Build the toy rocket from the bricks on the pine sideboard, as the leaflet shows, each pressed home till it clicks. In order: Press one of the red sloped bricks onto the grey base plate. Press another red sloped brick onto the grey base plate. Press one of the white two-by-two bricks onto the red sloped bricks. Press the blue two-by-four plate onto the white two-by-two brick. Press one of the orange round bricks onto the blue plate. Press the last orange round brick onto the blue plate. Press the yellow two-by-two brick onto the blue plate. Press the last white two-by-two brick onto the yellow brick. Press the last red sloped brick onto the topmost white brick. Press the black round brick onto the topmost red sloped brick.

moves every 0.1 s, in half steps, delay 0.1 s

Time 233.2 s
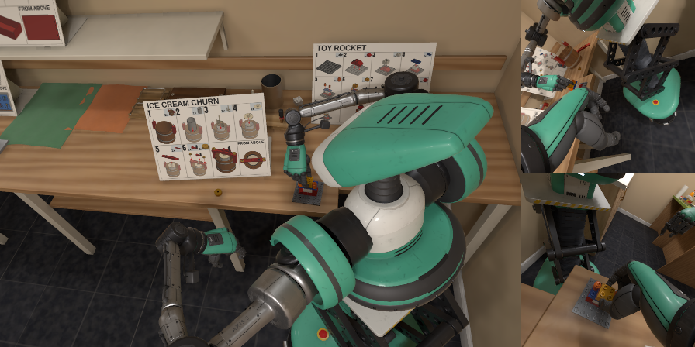C553 R510750429524597497477503403014t515528624i515568625m506545562r490543556l478541551e582694464 L452738356500600500407500464029t515484624i515423625m506457574r490460566l478461559e453668275

R496502505
R492502503
R496502500
R501504498
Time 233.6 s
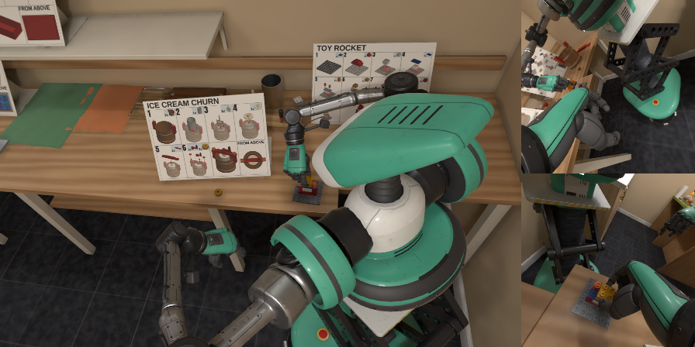C553 R509750430524597497478503403014t515528624i515568625m506545562r490543556l478541551e582694464 L452738356500600500407500464029t515484624i515423625m506457574r490460566l478461559e453668275

R503510499
R503516499
R503520499
R503518497
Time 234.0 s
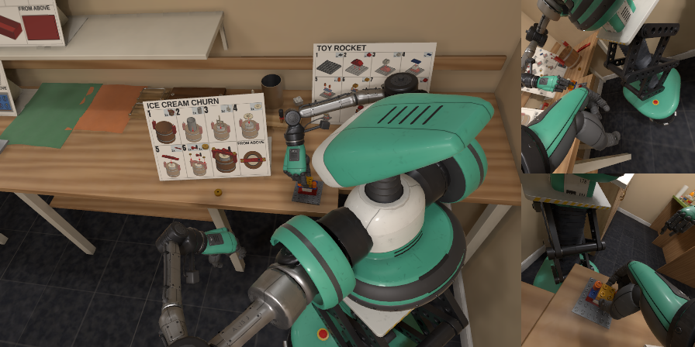C553 R509751430523597497477503403014t515528624i515568625m506545562r490543556l478541551e582694464 L452738356500600500407500464029t515484624i515423625m506457574r490460566l478461559e453668275

R505518498
R504516500
R504510500
R503504499
R503502499t504537483
hold
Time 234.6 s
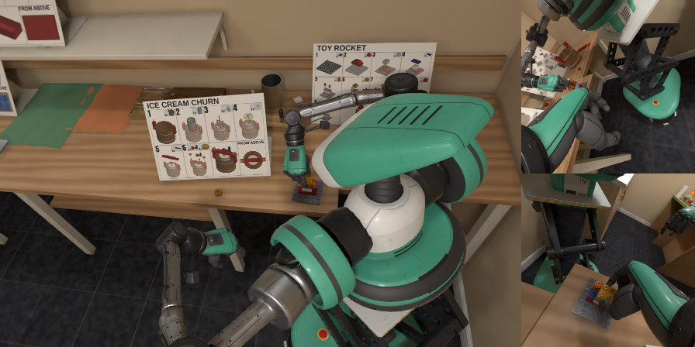C553 R509751430524597497477503403014t515528624i515567625m506545562r490543556l478541551e582694464 L452738356500600500407500464029t515484624i515423625m506457574r490460566l478461559e453668275

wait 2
R502502501t502520494i503480494
R500498500t500500501i500499500
Rt500499500i500501500e497490501
R500498500t500499500i500501500
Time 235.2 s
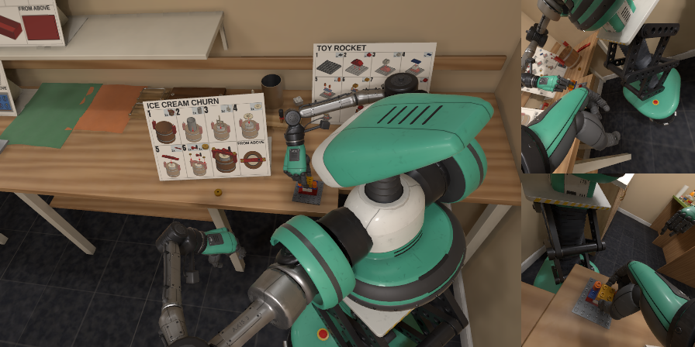C553 R510750430524597497477503403016t515526625i515569625m506545562r490543556l478541551e582694464 L452738356500600500407500464029t515484624i515423625m506457574r490460566l478461559e453668275

Rt500499499i500502500
R501492498t500498500i500502500
R501472498500504500500t500490500i500509500m500499504r500498503l500500502
R502448501499508502500t500491500i500508500m500498507r500497504l500499503
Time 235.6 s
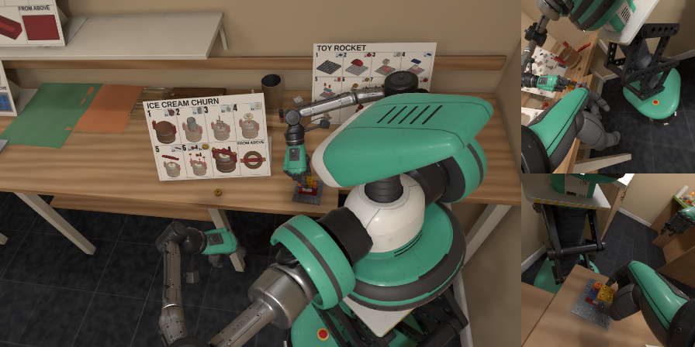C553 R510749430524597497477503403020t515523624i515572625m506545563r490543556l478541551e582693464 L452738356500600500407500464029t515484624i515423625m506457574r490460566l478461559e453668275

R502416507499518504500t500494500i500504500m500498507r500498506l501498506
R502396516500530506500m500500506
R502396527502538507500m500500505r500499503l500500503e550456504
R501410541502540507500r500500502l500500502e549460502
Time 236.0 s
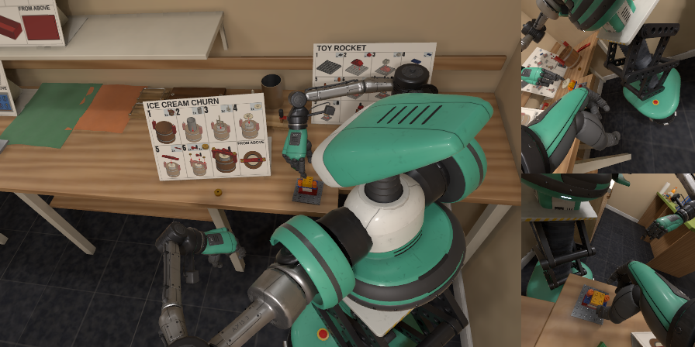C553 R510732432520598494462502407030t515516624i515578625m506543571r490540563l479539557e587688465 L452738356500600500407500464029t515484624i515423625m506457574r490460566l478461559e453668275

R499430558501540509500t500501500r500500502l500500502e548470499
R498450570501540509500r500500502
R500470577502540507500r500500502
R500484582504540506500
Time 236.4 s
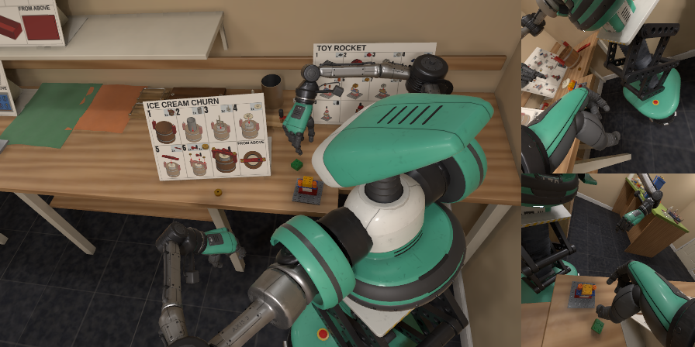C553 R509719444512599490438500422029t515516624i515577625m506543574r490540565l478539559e597681465 L452738356500600500407500464029t515484624i515423625m506457574r490460566l478461559e453668275

R500494582504540506500
R499498579506540507500
R498500577506540507500e530494495
R498500577506538507500
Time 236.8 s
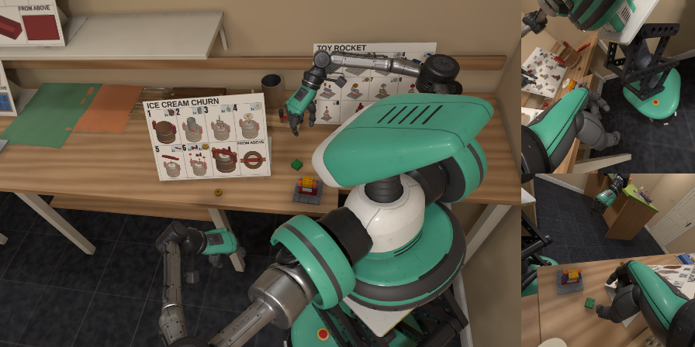C553 R509718460505599491418499442029t515516624i515577625m506543574r490540566l478540559e605681465 L452738356500600500407500464029t515484624i515423625m506457574r490460566l478461559e453668275

R499498575506540507500
R498498570508540507500
R498500570509540505500
R498502570509538504500
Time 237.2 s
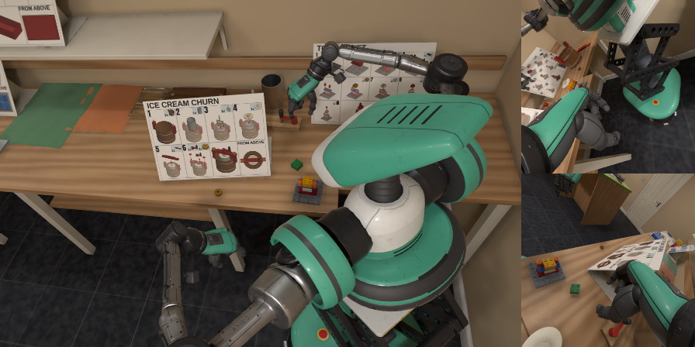C553 R508717475498600495406496467029t515516624i515577625m506543574r490540566l478540559e609681464 L452738356500600500407500464029t515484624i515423625m506457574r490460566l478461559e453668275

R498500570507540503500
R497500568507540503500e508490497
R497498568509540504500e505488498
R497496568509540504500e500490500
